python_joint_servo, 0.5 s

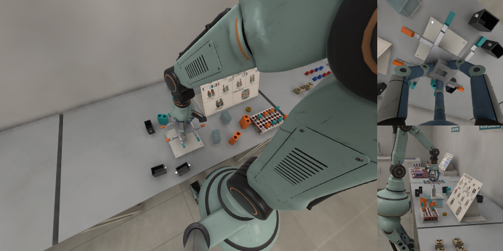R joints -14 -2 131 -1 44 -75, 304 83 175, 0 2 -100, 0 100 2, 34, tips 0 -21 144, 24 12 145, -24 12 145. Torso joints 291. Base. Camera 32 182 665, 45 -21 -87, -42 -91 0
arm.servo_j([-0.251, -0.037, 2.294, -0.017, 0.769, -1.311])
arm.gripper.move(0.034)
arm.move_thumb(0.000, -0.021, 0.144)
arm.move_index(0.024, 0.012, 0.145)
arm.move_middle(-0.024, 0.012, 0.145)
torso.move(0.291)
base.move(0.000, 0.000, 0.000)

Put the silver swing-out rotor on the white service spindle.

arm.servo_j([-0.238, -0.024, 2.305, -0.003, 0.742, -1.334])
arm.gripper.move(0.019)
arm.move_thumb(0.000, -0.012, 0.140)
arm.move_index(-0.005, 0.004, 0.131)
arm.move_middle(0.005, 0.004, 0.131)
